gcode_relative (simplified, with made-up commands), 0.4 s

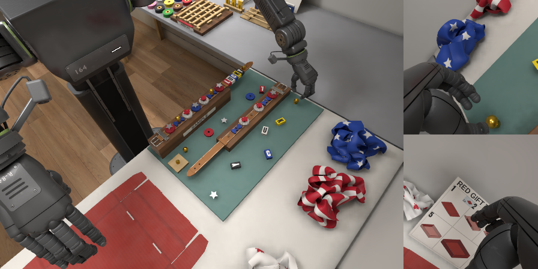R 571 -220 401, 0 0 -100, 100 0 0, 81, tips 13 -10 103, 18 89 104, 3 89 105, -11 90 102, -24 88 86. L 522 473 66, 0 0 -100, -100 6 0, 24, tips 13 -21 104, 20 -58 106, 5 -58 105, -8 -34 55, -18 -32 50. Base. Camera 772 -135 723, -46 31 -83, 67 74 -9

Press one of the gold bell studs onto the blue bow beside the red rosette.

T2 G91 G1 X-0.8 Y0.4 Z-31.1 A0.0 B0.0 C0.0 S24.3
